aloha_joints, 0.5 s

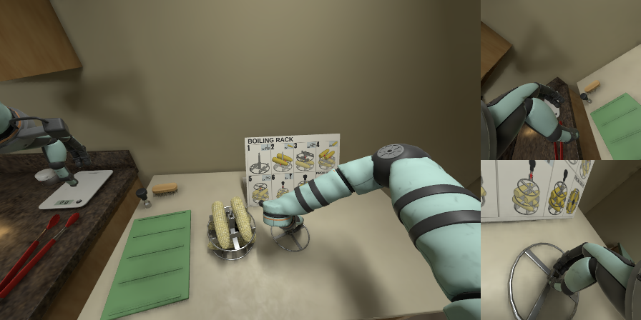R joints 92 44 -117 107 -143 99 -47, 428 -225 877, 0 0 -100, 29 -96 0, 14, tips 13 26 104, 19 53 105, 5 53 105. L joints 135 99 -103 130 -123 100 -135, 394 302 1232, 0 -1 -100, -94 -35 0, 52, tips 12 -7 104, 20 -72 105, 5 -72 105. Torso joints 302. Base. Camera 118 -7 1446, 80 -7 -60, -8 -100 1
[2.350, 1.727, -1.796, 2.277, -2.154, 1.744, -2.352, 0.64, 0.012, -0.007, 0.104, 0.020, -0.072, 0.105, 0.005, -0.072, 0.105, 1.609, 0.760, -2.034, 1.876, -2.488, 1.731, -0.826, 0.18, 0.013, 0.026, 0.104, 0.019, 0.053, 0.105, 0.005, 0.053, 0.105, 0.302, 0.000, 0.000, 0.000]

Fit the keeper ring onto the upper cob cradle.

[2.351, 1.729, -1.796, 2.279, -2.155, 1.745, -2.352, 0.64, 0.012, -0.007, 0.104, 0.020, -0.072, 0.105, 0.005, -0.072, 0.105, 1.754, 0.844, -2.024, 2.003, -2.429, 1.776, -0.896, 0.00, 0.014, 0.040, 0.100, 0.019, 0.046, 0.103, 0.004, 0.046, 0.102, 0.302, 0.000, 0.000, 0.000]
